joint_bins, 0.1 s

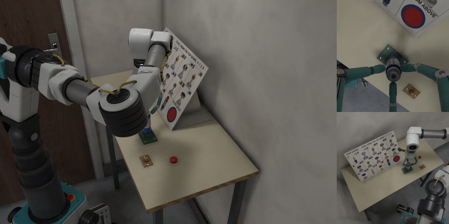R joints 70 110 -57 130 -78 92 -41, 266 -413 126, 0 -1 -100, -45 -89 1, 34, tips 0 -24 199, 20 12 200, -20 12 200. Torso joints 302. Base. Camera -523 -985 875, 68 40 -61, 51 -86 0

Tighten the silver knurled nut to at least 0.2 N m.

128 128 128 128 128 128 128 44 128 130 128 126 127 128 130 127 128 128 128 128 128
